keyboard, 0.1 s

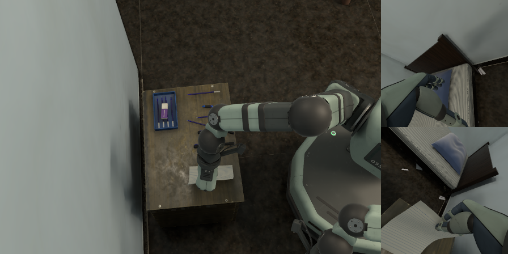R -3 1133 342, -2 96 26, -18 26 -95, 0, tips 12 35 106, 14 45 106, 5 37 58, -8 35 51. L 185 1042 50, 0 100 0, 65 0 76, 81, tips 13 10 103, 18 -89 104, 3 -89 105, -11 -90 102. Camera 1677, -5 91 42, 100 5 0

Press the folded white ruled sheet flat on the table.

R> a1 r7 w14 k4
